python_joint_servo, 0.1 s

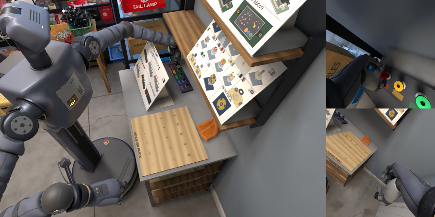R joints 37 77 -19 122 92 -74 -2, 441 -300 352, 0 0 -100, 76 65 0, 11, tips 17 28 107, 17 66 108, 6 43 74, -10 40 66, -21 39 60. L joints 16 75 -34 60 54 -62 85, 382 743 75, 1 -14 -99, 6 -99 14, 29, tips 15 -25 124, 24 -69 125, 6 -69 125, -10 -40 62, -22 -40 56. Torso joints 789. Base. Camera 661 -401 1082, -19 55 -81, 95 31 -1
right.servo_j([0.642, 1.346, -0.338, 2.133, 1.609, -1.288, -0.029])
right.gripper.move(0.011)
right.move_thumb(0.017, 0.028, 0.107)
right.move_index(0.017, 0.066, 0.108)
right.move_middle(0.006, 0.043, 0.074)
right.move_ring(-0.010, 0.040, 0.066)
right.move_little(-0.021, 0.039, 0.060)
left.servo_j([0.284, 1.306, -0.596, 1.055, 0.947, -1.075, 1.480])
left.gripper.move(0.029)
left.move_thumb(0.015, -0.025, 0.124)
left.move_index(0.024, -0.069, 0.125)
left.move_middle(0.006, -0.069, 0.125)
left.move_ring(-0.010, -0.040, 0.062)
left.move_little(-0.022, -0.040, 0.056)
torso.move(0.789)
base.move(0.000, 0.000, 0.000)

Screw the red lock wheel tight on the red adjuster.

right.servo_j([0.639, 1.347, -0.338, 2.134, 1.608, -1.285, -0.030])
right.gripper.move(0.012)
right.move_middle(0.006, 0.043, 0.073)
right.move_little(-0.021, 0.039, 0.059)
left.servo_j([0.492, 1.158, -0.617, 0.860, 0.832, -1.353, 1.802])
left.move_middle(0.006, -0.068, 0.125)
left.move_ring(-0.010, -0.040, 0.064)
left.move_little(-0.022, -0.040, 0.058)
